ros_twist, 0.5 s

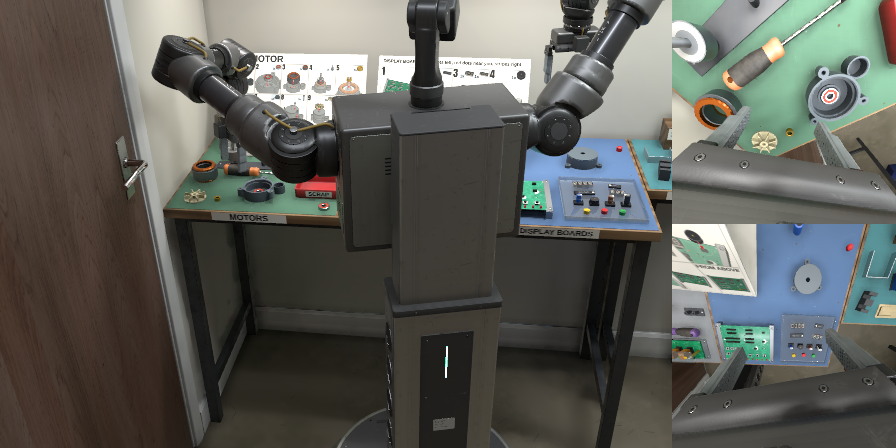R 441 -453 283, 0 0 -100, 0 -100 0, 110. L 545 415 82, -5 7 -100, -88 -47 1, 90. Base. Camera -1297 297 962, 86 -7 -51, -11 -99 -4

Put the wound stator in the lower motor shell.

right_twist: {linear: {x: 0.000, y: 0.000, z: 0.000}, angular: {x: 0.00, y: 0.00, z: 0.00}}
right_gripper: {position: 0.110}
left_twist: {linear: {x: 0.135, y: 0.149, z: -0.005}, angular: {x: 0.20, y: 0.04, z: -0.85}}
left_gripper: {position: 0.090}
cmd_vel: {linear: {x: 0.000, y: 0.000}, angular: {z: 0.000}}
